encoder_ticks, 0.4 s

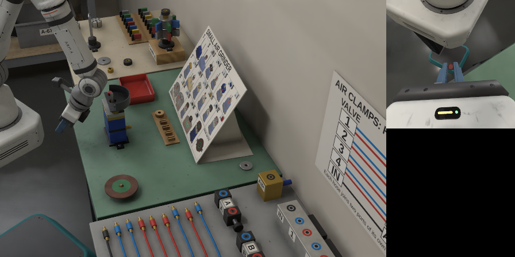R joints 59 23 138 -1 54 -1, 174 -192 99, -30 48 -82, 84 54 0, 14. Torso joints 544. Base. Camera -528 -1378 1128, 59 52 -62, 67 -74 1
2716,2307,3614,2039,2665,2038,14,544,0,0,2048

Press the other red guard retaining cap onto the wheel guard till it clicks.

2576,2250,3619,1873,2699,1925,0,544,0,0,2048
